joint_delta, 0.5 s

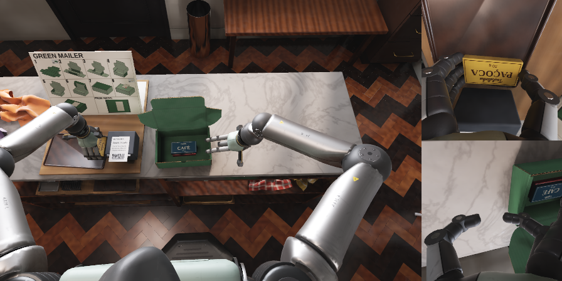R joints 90 49 -112 104 -51 -8 51, 550 -207 966, 20 21 -96, -4 98 21, 33, tips 0 -26 129, 23 102 129, 0 24 130, -23 102 129. L joints 87 37 -126 64 -54 13 -59, 606 377 888, 1 0 -100, 100 -1 1, 90, tips 0 55 146, 23 -53 148, 0 -53 147, -23 -53 147. Torso joints 871. Base. Camera 156 -100 1940, 40 -2 -92, -4 -100 1

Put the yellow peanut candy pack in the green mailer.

R500500500500500500500499t500500500i500500500m500500500r500499501 L600542515574408511499485t500477499i500509500m500513500r500512500 B500500500
